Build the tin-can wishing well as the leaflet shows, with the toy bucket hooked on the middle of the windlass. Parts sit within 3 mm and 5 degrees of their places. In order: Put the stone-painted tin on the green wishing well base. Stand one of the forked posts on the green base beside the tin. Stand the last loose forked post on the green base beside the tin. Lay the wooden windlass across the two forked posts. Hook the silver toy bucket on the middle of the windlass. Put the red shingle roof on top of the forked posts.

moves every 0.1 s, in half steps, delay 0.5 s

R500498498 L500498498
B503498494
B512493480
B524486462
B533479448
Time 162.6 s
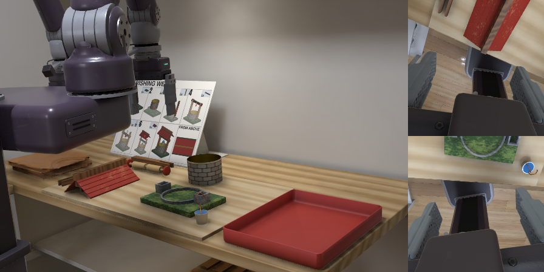C513 R466554552500600500589500455094e459434520 L403561603500600499590500456094e388444570

B537475439
B537475438
B533479445
B524485460
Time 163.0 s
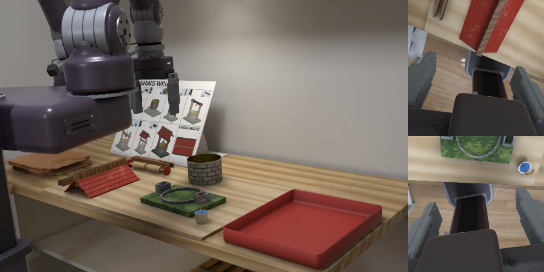C513 R470553550500600500588500452094e462434520 L409561604500600500588500452094e391444571

B513492479
hold
hold
hold
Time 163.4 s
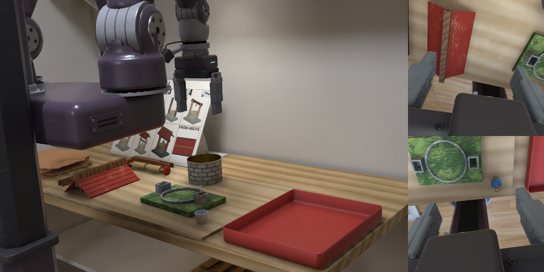C513 R497554548499600500578501438094e481434518 L446561611499600499579500438094e420444580

hold
hold
hold
hold
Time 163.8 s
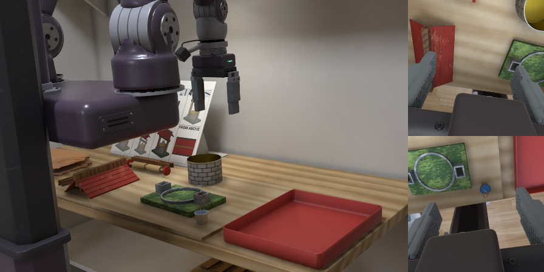C513 R504553545499600500575500433094e489434516 L456561610499600499575500434094e433444583

hold
L496498497
hold
R503498496 L504502499
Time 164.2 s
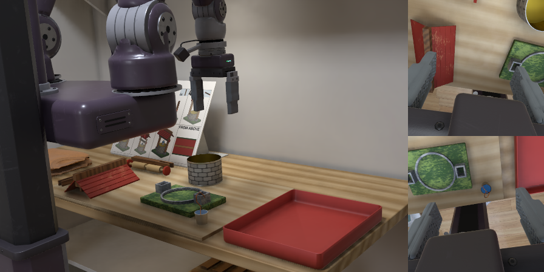C513 R504554545499600500575500433094e489434516 L457561611499600499575500434094e433444583

R510498487500504500500 L515508494
R522496475500508500500 L528516488500502500460
R536492463500512500500 L543528480500502500460
R547490450500516500500 L560538474500502498460
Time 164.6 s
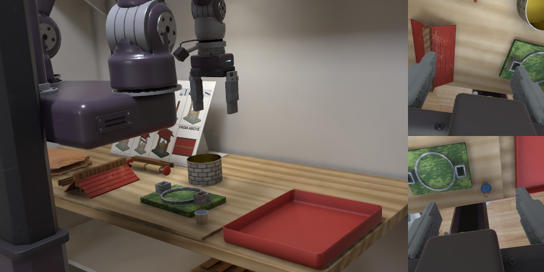C513 R504553545500600500575500433094e489434516 L456561611500600499575500434094e433444583

R561490438500520498500 L575546468500502498482
R569488429498522498500 L583552467
R571486425498524498500 L588556466500504498500
R571488425498524500500 L588556466
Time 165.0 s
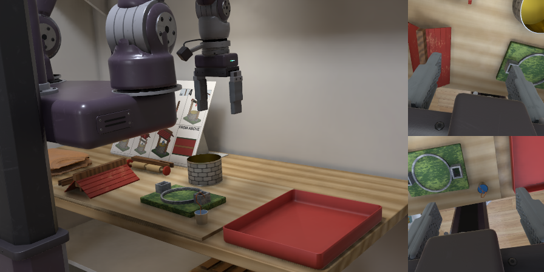C513 R507553542499600500572501431094e490434515 L460564610499600499575500433067e435446583

R573488425498524498500 L588556466500504498500
R573486425498524498500 L583552467
R571486427496524497500 L573546472
R566488431496524497500 L558538476501502496500
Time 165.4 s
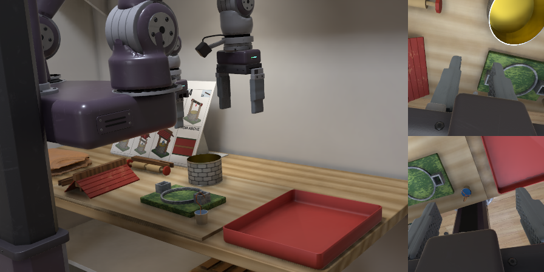C513 R520551530499600501561501421094e495432507 L476574604499600499574500433036e447455583

R557488441496520497500 L541526484
R543490452498516498500 L524514489
R529492466498512498500 L511504495
R517494478
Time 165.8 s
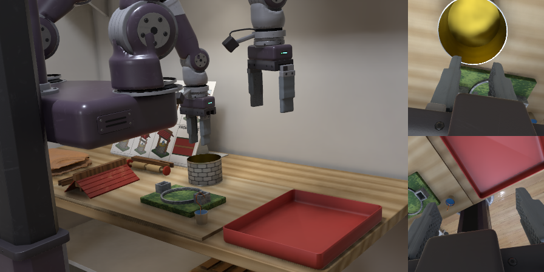C513 R535548515499600501547502412094e501432499 L494586597498600500572501431036e460468580

R507496491498502500500
hold
R498498500
hold
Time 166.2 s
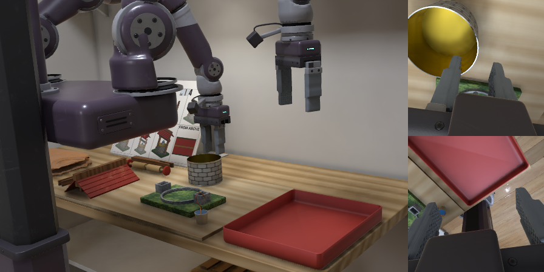C513 R546547503499600501534501406094e506433493 L502591594499600500572500430036e466476577

hold
hold
R496496499 L496498501
hold
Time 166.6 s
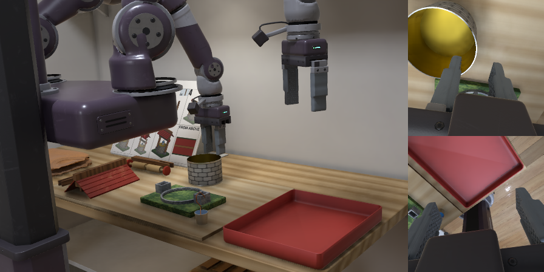C513 R548546502499600500533500405094e507433492 L502591594500600500572500430036e466476577

hold
R496498501
hold
R496498499
L498504500
L498514502502502500500
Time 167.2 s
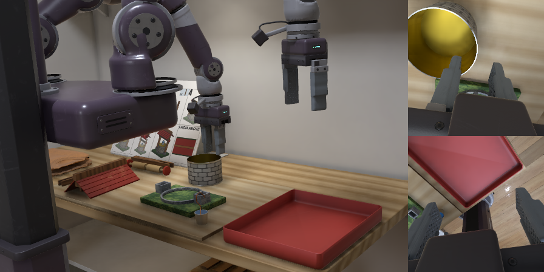C513 R548546502500600500533500405094e507433492 L502591594500600500572500430036e466476577

L497526504
L499534506
L499534506
L499530504500500500500
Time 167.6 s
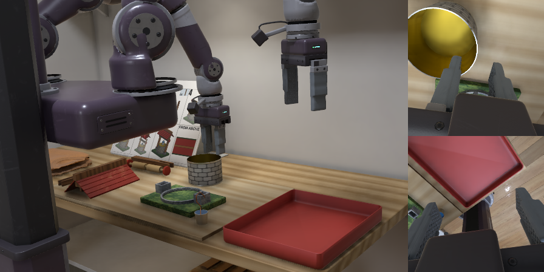C513 R548546502500600500533500405094e507433492 L502591594500600500572500430036e466476577

L500524502
L500520500
L498512500
hold
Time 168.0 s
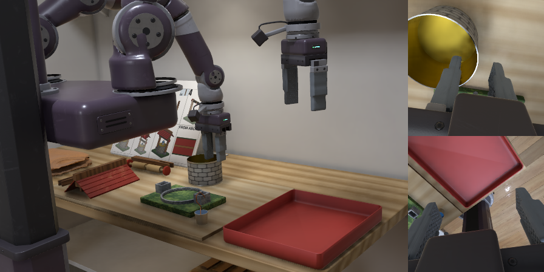C513 R548546502500600500533500405094e507433492 L502597595499600501571501430036e468480578

hold
L498498500500500500464
hold
hold
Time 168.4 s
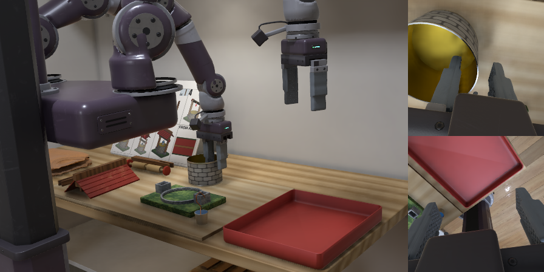C513 R548546502500600500533500405094e507433492 L502602595499600500571501430036e469486579

hold
hold
hold
L498484500
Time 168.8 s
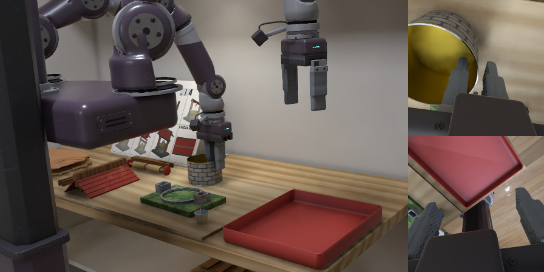C513 R548546502500600500533500405094e507433492 L502602595499600501571501430006e469486579

L496470497
L489460478
L480462453
L472466425
L467472406
L462476398498500500500
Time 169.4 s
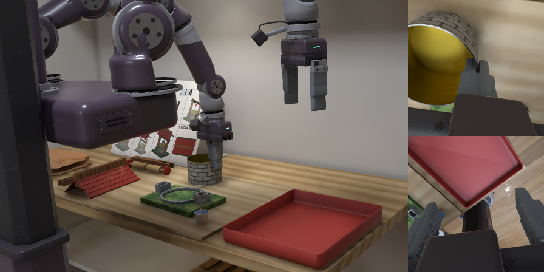C513 R548546502500600500533500405094e507433492 L502602595499600500571501430003e469485579

L460476397
L460476399
L463478402498498500500
L469494419
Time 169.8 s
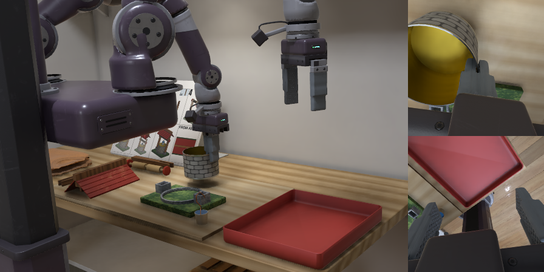C513 R548546502500600500533500405094e507433492 L500594587500600501571501430003e467476573

L478510442
L486522470
L493524489
L496516499
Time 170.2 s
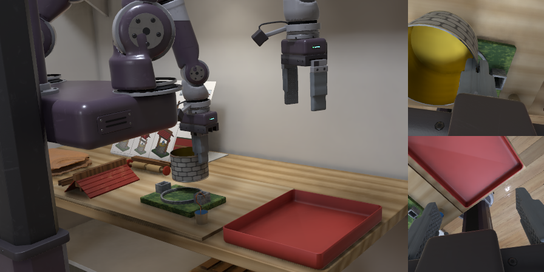C513 R548546502499600500533500405094e507433492 L492589566500600501571501430003e466467560

hold
hold
hold
L498502500
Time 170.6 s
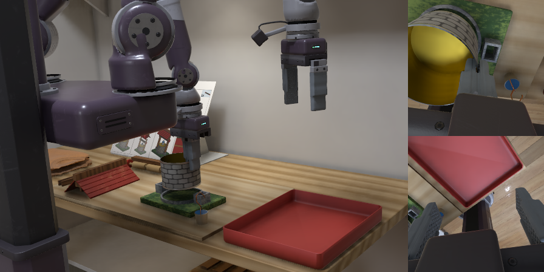C513 R548546501500600500533500405094e507433492 L488590553500600501572500430003e466467551

L498506500
L498510500
L498510500
L496510499
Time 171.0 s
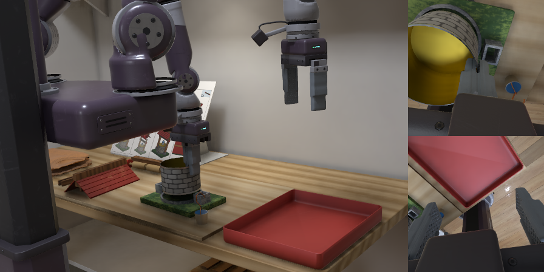C513 R548546502500600500533500405094e507433492 L488593553500600500572500430003e467468551

L496510499
L498508500
L498506502
L498506502500500500500
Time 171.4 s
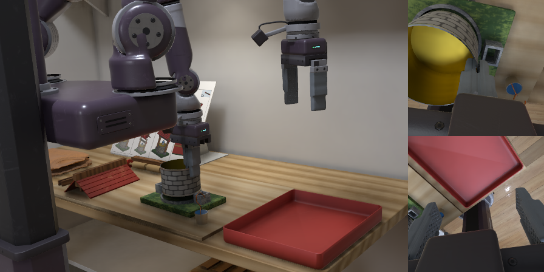C513 R548546502500600500533500405094e507433492 L488594553500600500572500430003e467470551

L498506500
L498506500
L498506500
L498504500
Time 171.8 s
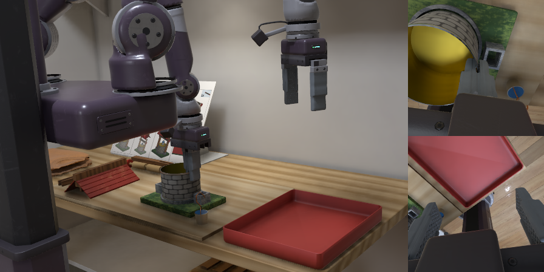C513 R548546502500600500533500405094e507433492 L487596553500600500572500430003e468472551

hold
hold
L498498500500500500500
hold
